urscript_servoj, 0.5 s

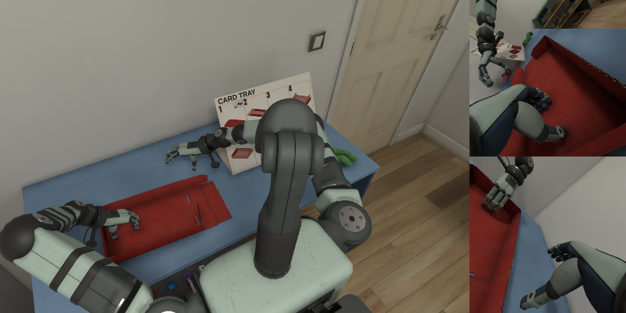R joints 105 25 50 79 -2 -13 -75, 623 -13 88, 20 32 -93, 48 79 38, 81, tips 13 -10 103, 18 89 104, 3 90 105, -11 91 102. L joints 122 36 11 90 -11 -40 -101, 496 240 14, 1 -2 -100, -11 99 -2, 48, tips 12 -9 104, 18 -70 105, 3 -69 105, -11 -70 102. Torso joints 740. Base. Camera -152 192 911, 62 -34 -71, -48 -88 0
servoj([1.8282, 0.4336, 0.8795, 1.3777, -0.0380, -0.2287, -1.3131]) # right
rq_move(0) # right
set_thumb([0.013, -0.010, 0.103]) # right
set_index([0.018, 0.089, 0.104]) # right
set_middle([0.003, 0.090, 0.105]) # right
set_ring([-0.011, 0.091, 0.102]) # right
servoj([2.1296, 0.6257, 0.1951, 1.5721, -0.1912, -0.7060, -1.7550]) # left
rq_move(103) # left
set_thumb([0.012, -0.009, 0.104]) # left
set_index([0.018, -0.070, 0.105]) # left
set_middle([0.003, -0.069, 0.105]) # left
set_ring([-0.011, -0.070, 0.102]) # left
set_torso([0.740])
set_base([0.000, 0.000, 0.0000])

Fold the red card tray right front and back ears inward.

servoj([1.7685, 0.4645, 0.8907, 1.4349, -0.0503, -0.1712, -1.3798]) # right
set_thumb([0.012, -0.011, 0.103]) # right
servoj([2.0966, 0.6339, 0.2049, 1.5542, -0.2067, -0.7086, -1.7631]) # left
rq_move(151) # left
set_thumb([0.009, -0.015, 0.104]) # left
set_ring([-0.010, -0.071, 0.102]) # left
set_torso([0.741])
set_base([0.000, 0.000, 0.0001])
